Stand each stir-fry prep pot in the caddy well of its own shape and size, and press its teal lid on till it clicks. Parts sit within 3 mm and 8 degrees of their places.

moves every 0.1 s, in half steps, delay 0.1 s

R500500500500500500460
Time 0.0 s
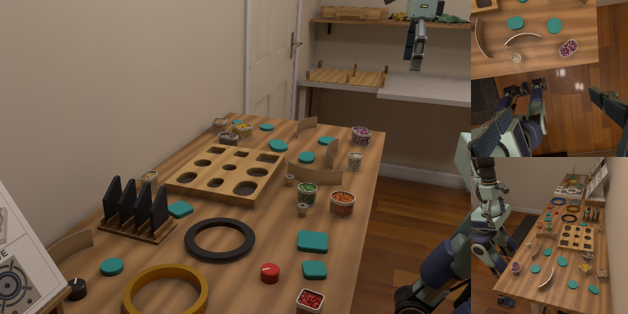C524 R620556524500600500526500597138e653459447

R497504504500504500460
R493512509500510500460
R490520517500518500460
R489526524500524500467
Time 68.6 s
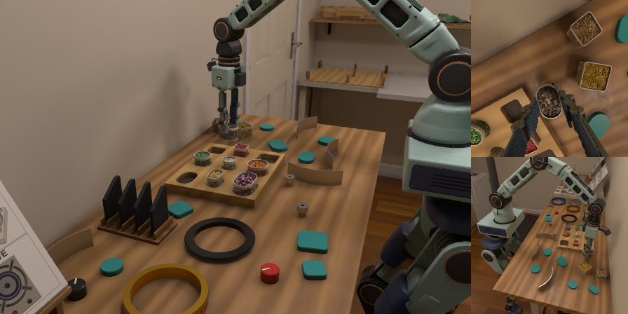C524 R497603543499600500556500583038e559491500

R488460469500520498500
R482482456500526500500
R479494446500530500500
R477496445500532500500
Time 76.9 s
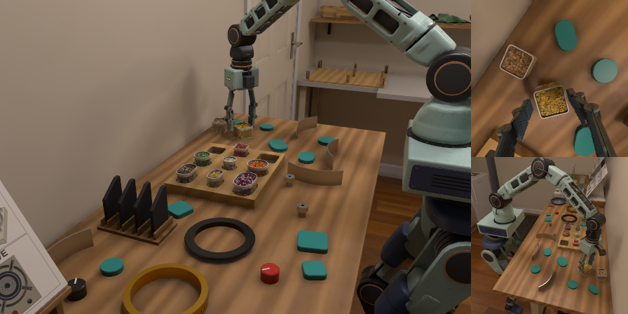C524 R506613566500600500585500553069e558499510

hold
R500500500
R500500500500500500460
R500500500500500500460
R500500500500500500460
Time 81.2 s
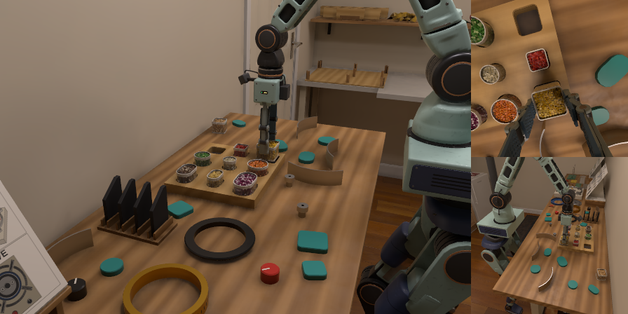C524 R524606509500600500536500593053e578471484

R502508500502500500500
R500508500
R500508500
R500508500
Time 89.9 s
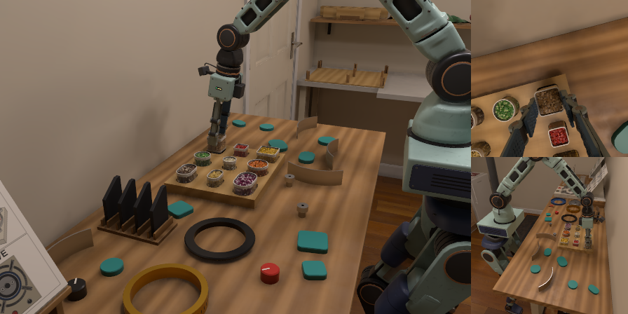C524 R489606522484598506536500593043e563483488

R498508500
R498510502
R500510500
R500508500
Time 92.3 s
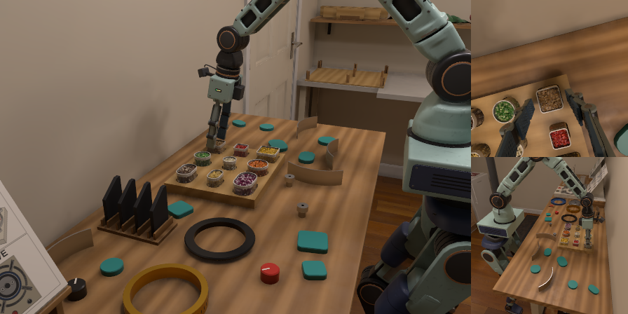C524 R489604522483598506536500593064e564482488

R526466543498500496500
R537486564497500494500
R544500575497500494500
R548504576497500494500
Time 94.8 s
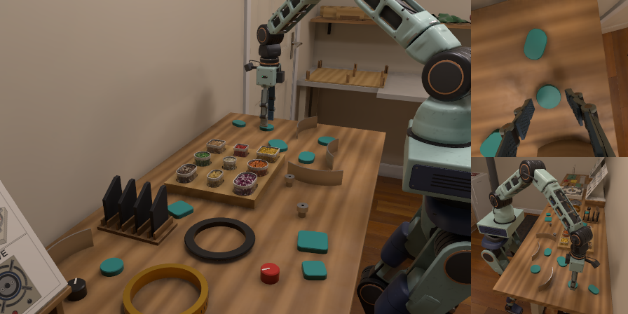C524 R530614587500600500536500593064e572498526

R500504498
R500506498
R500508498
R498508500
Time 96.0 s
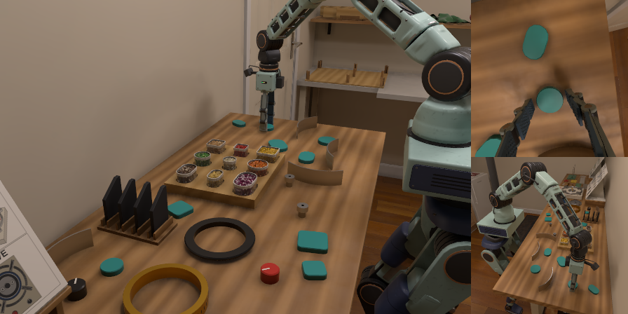C524 R529619587500600500536500593064e571500526

R502508500
R500500500
hold
hold
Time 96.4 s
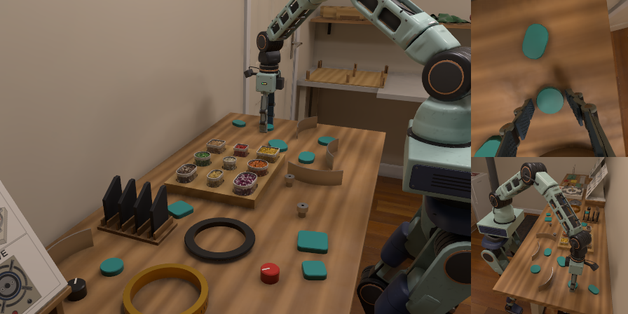C524 R529620587500600500536500593064e570500527

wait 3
R500498502502500500460
R502498502502500500460
R502498500500500500460
R500500500500500500460
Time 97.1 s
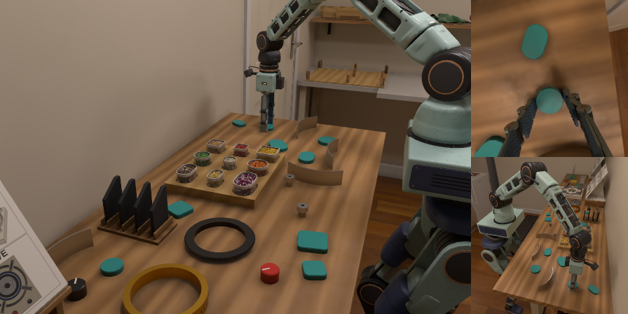C524 R530619587500600501536499593050e570500526

R500500500500500500490
R500500500500500500490
R500500500500500500490
hold
hold
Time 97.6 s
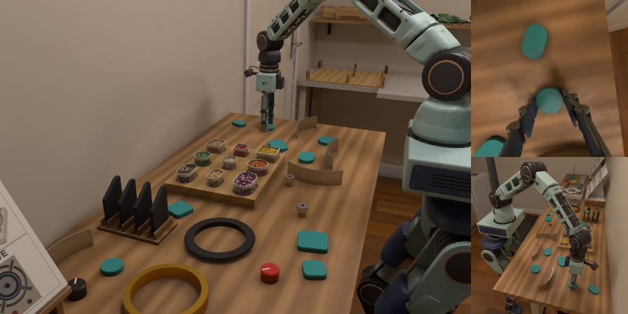C524 R530619587500600501536499593049e571500526

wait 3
R500478498
R500454498
R498432498
R495424495
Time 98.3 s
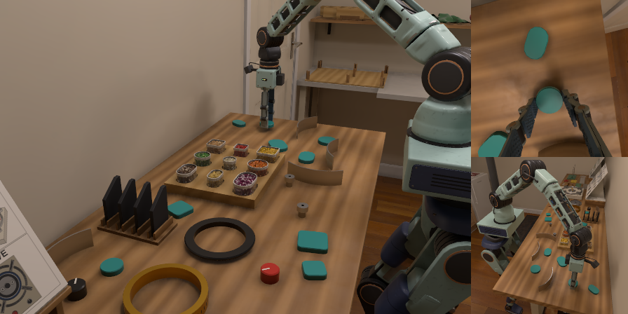C524 R530613586500600501536499593049e572495524

R485438476
R474462455
R464486438
R458498429498500500500
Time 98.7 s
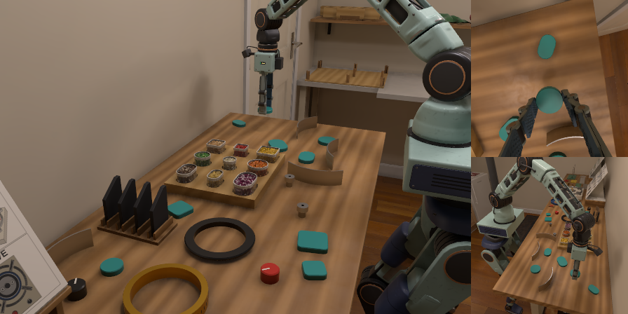C524 R525601580500600501536499593049e573489517

R456500423
R455500421
R455502419
R455502419
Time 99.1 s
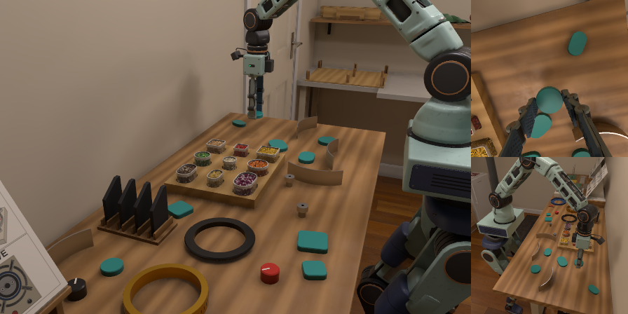C524 R516601563500600501536500593049e569486508

R455500421
R456496427
R456494427
R458496427
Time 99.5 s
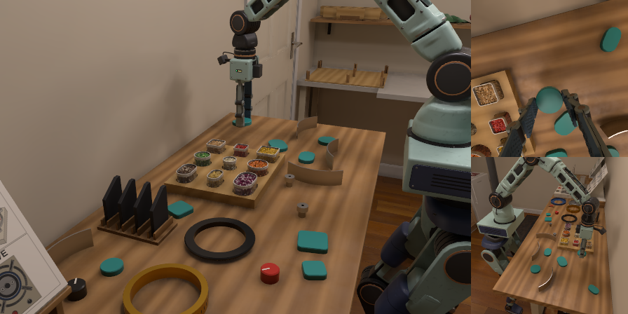C524 R506601546500600500536500593049e566484500

R458500427
R458500427
R454500425
R452498424
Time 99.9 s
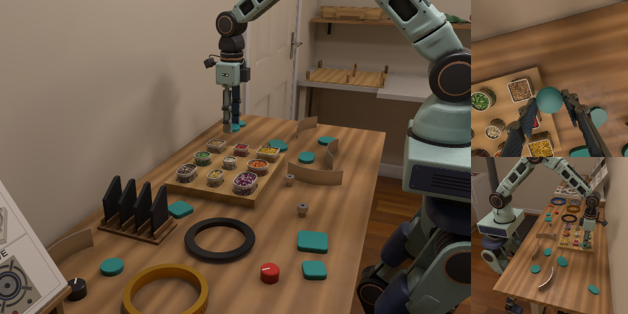C524 R497601529500600500536500593049e562485493

R454496423
R458494423
R458492425
R458496425
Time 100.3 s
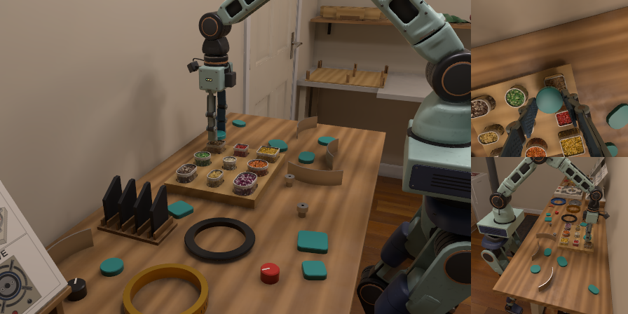C524 R488600515500600500536500593049e559486487

R466508438
R475522461
R486530482
R495530495
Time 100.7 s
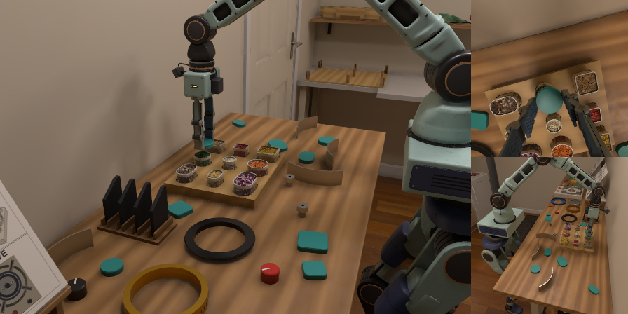C524 R480601501500600500536500593049e555489481

R500518498
hold
hold
hold
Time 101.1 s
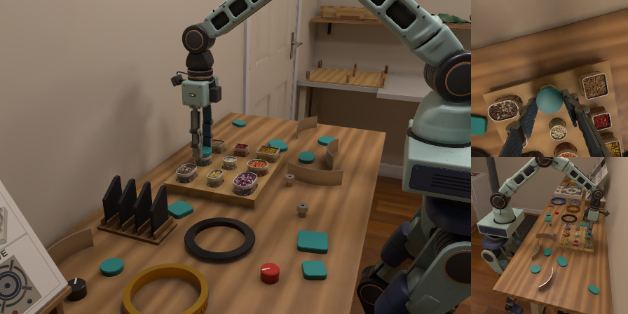C524 R480606501500600500536500593049e554491481

hold
R500504498
hold
R500506498
R500504498
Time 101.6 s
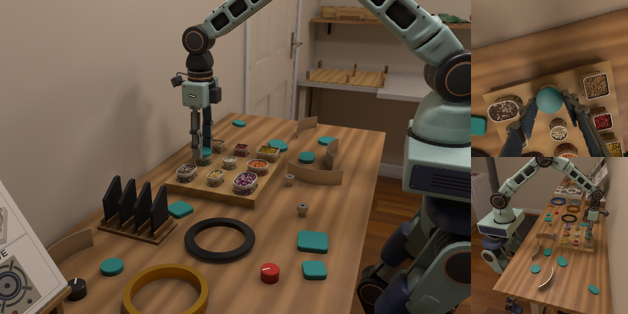C524 R480606500500600500536500593049e553491481

R500506498
R500506498
R500506500
R500506500
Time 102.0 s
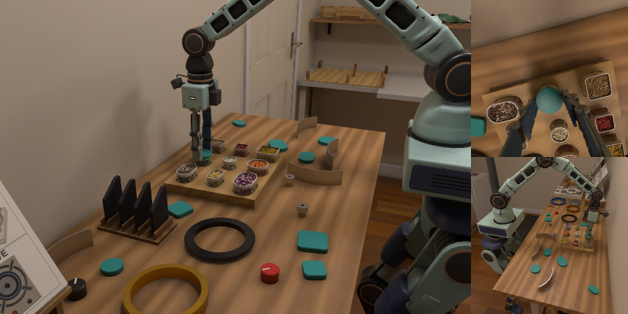C524 R480608500500600500536500593049e553492481

R500506500
R500506498
R500500500
hold
hold
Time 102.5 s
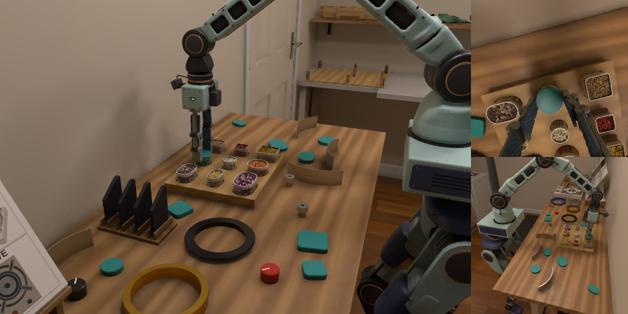C524 R480608500500600500536500593049e553492481

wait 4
R500506498
R500510498
R500516498
R500518500
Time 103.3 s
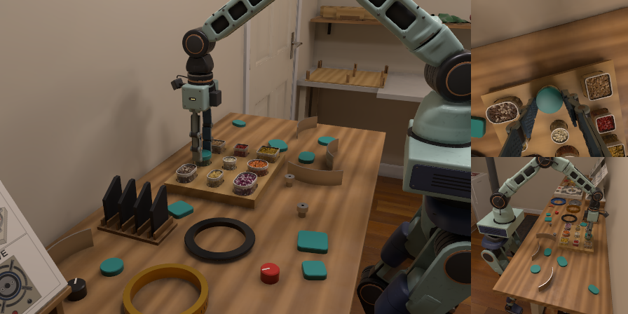C524 R480608500499600500536500593049e553492481

R500520498
R500520498
R500522498
hold
hold
R500524498
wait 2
R498506500
R498508498
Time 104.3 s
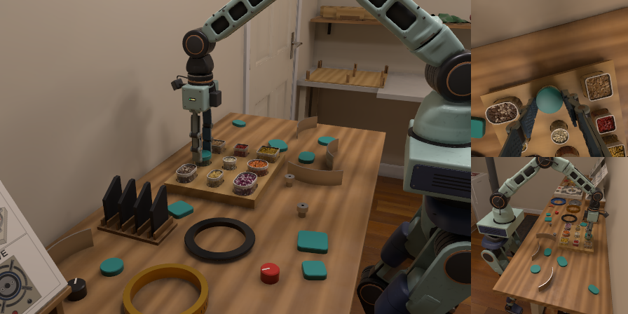C524 R480608500499600500536500593049e552492481

R500506498
R498502498
hold
hold
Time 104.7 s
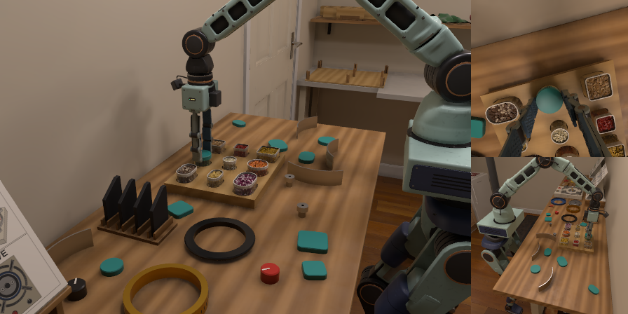C524 R480608500500600500536500593049e552492481

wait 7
R500496498
R500492498
R500492498
hold
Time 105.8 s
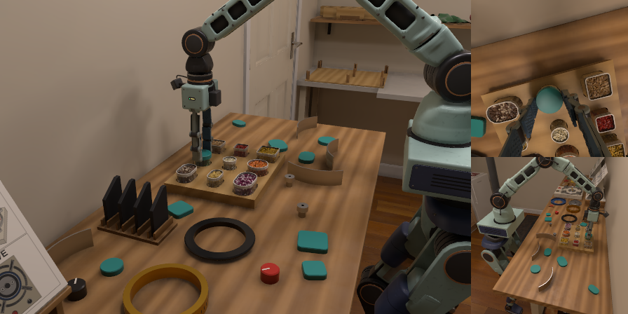C524 R480608500500600500536500593049e553492481

hold
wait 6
R500504502
R500508502
hold
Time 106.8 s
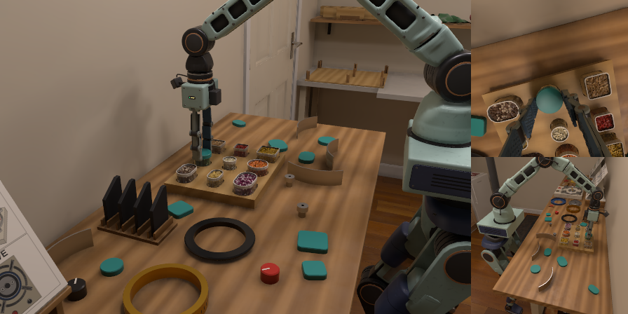C524 R480608500500600500536500593049e553492481

R500502502
hold
hold
R500500502500500500523
hold
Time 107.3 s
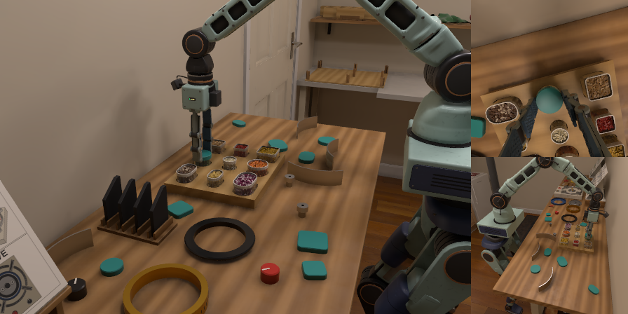C524 R480608500500600500536500593049e553492481

R500500500
hold
hold
hold
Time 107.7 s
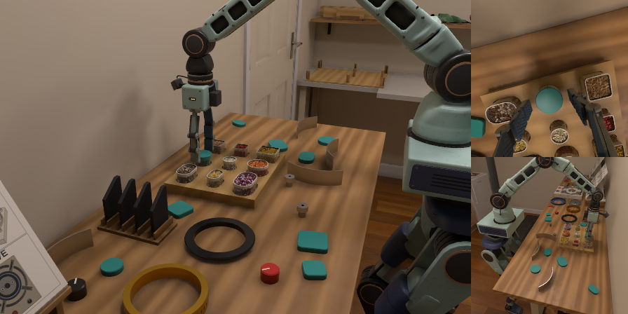C524 R480608500500600500536500593073e553492481

R502480500
R506462501
R522456511
R542464525
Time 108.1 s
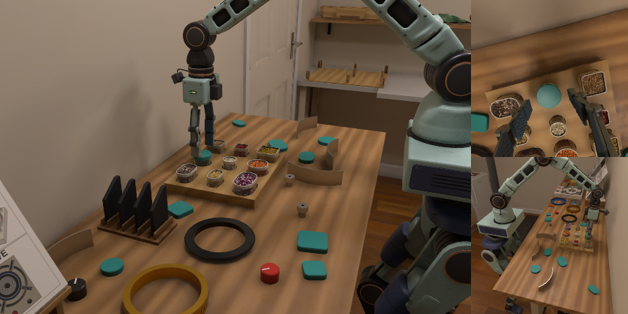C524 R482602501499600500536500593073e556488481

R557480537
R570494543
R576500543
R578498542
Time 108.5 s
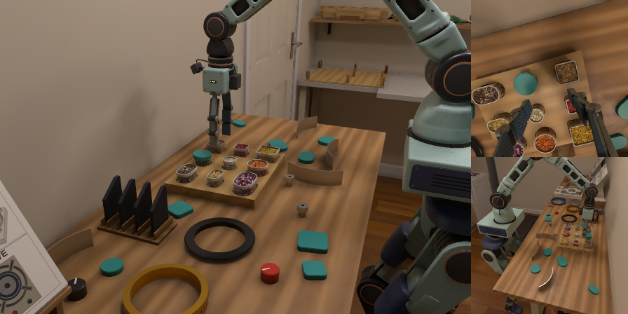C524 R496599510499600500536500593073e566480485

R578500540
R578504538
R578506540
R578504542
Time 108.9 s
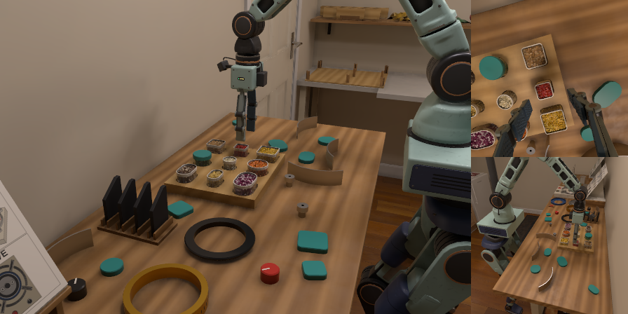C524 R513600518499600500536500593073e575474488

R578500544
R576498543
R578502544
R580504544
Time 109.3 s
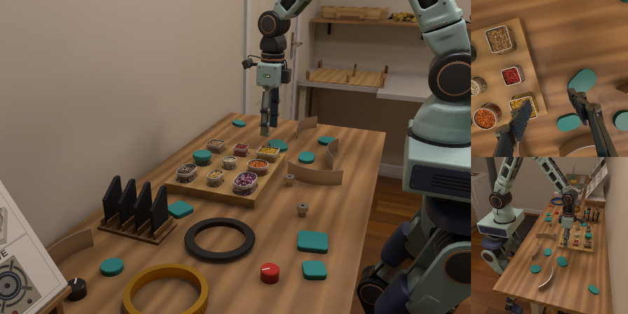C524 R528600527499600500535500593073e582471490

R580504544
R580502542
R576500543
R578500544
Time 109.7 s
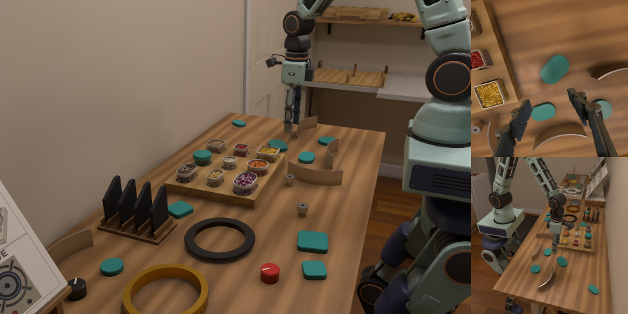C524 R546600537499600500535500593073e590468493

R577500549
R577502549
R577502547
R574500543
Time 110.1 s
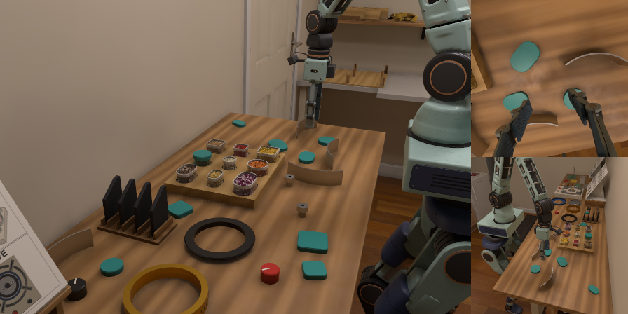C524 R563601547499600500536501593073e596466496

R567510538
R552526532
R529546520
R509556511
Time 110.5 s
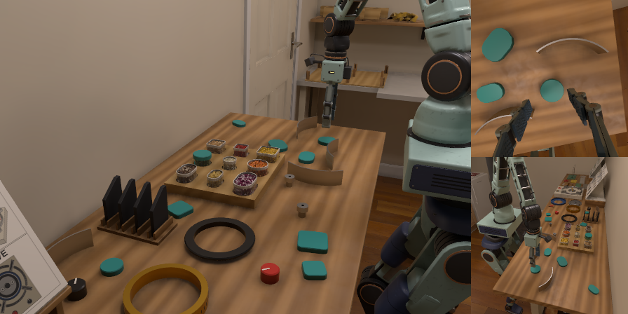C524 R576606555499600500536501593073e598468503

R500548502
R498532500
R500516500
R500506500
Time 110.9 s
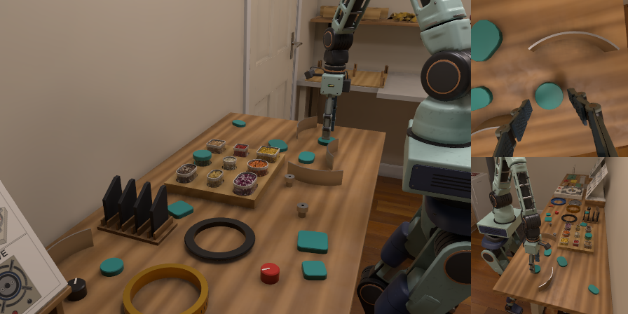C524 R576614555500600500536500593073e595471508

hold
hold
R500502500
R500506498
R500514498
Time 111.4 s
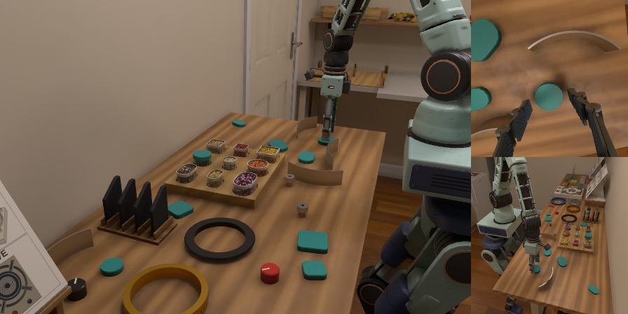C524 R576615555500600500536500593073e595472509

R502518498
R499518496
R498514498
R498510500
